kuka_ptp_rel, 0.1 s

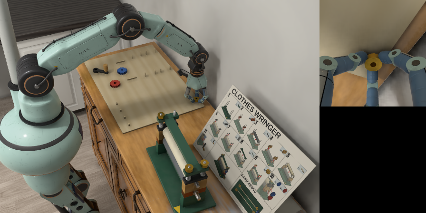R joints 6 58 69 1 45 -3, 643 -64 23, 7 0 -100, 100 -6 7, 19, tips 0 -18 145, 16 9 146, -15 8 145. Torso joints 322. Base. Camera -50 -1070 1061, 33 67 -67, 90 -44 1

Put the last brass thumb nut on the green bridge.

GRIP(4.2)
